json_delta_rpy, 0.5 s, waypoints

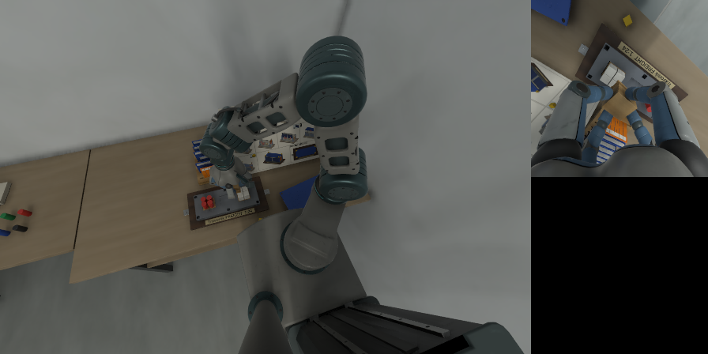R 339 166 139, 5 -1 -100, 18 98 0, 38, tips 0 -28 157, 26 0 157, 0 29 157, -28 0 157. Base. Head -17 62. Camera 2 144 786, 45 -14 -88, -29 -96 0

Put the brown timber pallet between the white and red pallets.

{"arm": {"position": {"x": -6.7, "y": 41.5, "z": -56.0}, "rotation": {"roll": 0.5, "pitch": 0.1, "yaw": 8.6}, "grip": 0.14, "thumb": {"thumb_x": 0.0, "thumb_y": 10.9, "thumb_z": -3.9}, "index": {"index_x": -18.0, "index_y": 0.0, "index_z": -8.0}, "middle": {"middle_x": 0.0, "middle_y": -18.4, "middle_z": -7.5}, "ring": {"ring_x": 17.9, "ring_y": 0.0, "ring_z": -8.0}}, "base": {"forward": 0.1, "left": 0.0, "turn_left": 0.0}}
